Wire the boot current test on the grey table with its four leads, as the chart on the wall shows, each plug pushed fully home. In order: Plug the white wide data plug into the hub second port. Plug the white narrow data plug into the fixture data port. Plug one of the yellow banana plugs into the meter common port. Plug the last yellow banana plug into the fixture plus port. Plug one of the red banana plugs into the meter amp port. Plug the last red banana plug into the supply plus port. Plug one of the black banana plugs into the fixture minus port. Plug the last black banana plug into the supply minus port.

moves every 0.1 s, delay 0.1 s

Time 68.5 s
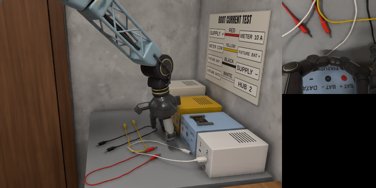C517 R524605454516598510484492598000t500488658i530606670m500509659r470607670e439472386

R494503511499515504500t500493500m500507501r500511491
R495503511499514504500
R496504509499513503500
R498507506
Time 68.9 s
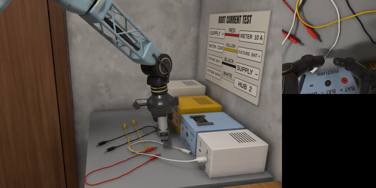C517 R521607459512599505509493599019t500478658i530624657m500520660r470624658e437477394

R500511502500502500500
R501514500
R500514500e502507505
R500511500e501506505
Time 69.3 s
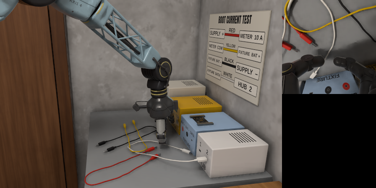C517 R521611460512599505514494599019t500478658i530624657m500520660r470625657e438479396

R500509500
R500507500
R499505500
R499503500
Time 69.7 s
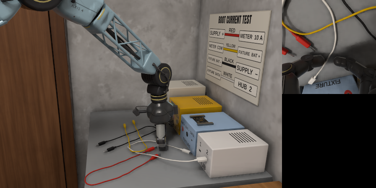C517 R521615460512599505514494599019t500478658i530624657m500520660r470625657e438482397

hold
hold
Rt500504500m500497500
Rt500506500m500495500
hold
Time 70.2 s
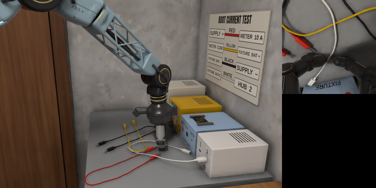C517 R521616460512599505514494599014t500480658i530624657m500518660r470625657e438482397

Rm500495500
Rt500503500m500495500
Rm500495500
Rt500503500m500495500
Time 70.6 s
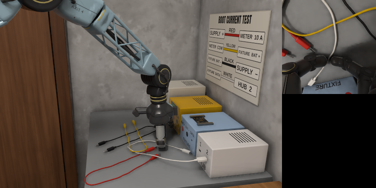C517 R521616460512599505514494599004t500484658i530624657m500512660r470625657e438482397

Rt500504500m500495500
Rt500504500m500496500
Rt500504500m500496500
Rt500504500m500495500
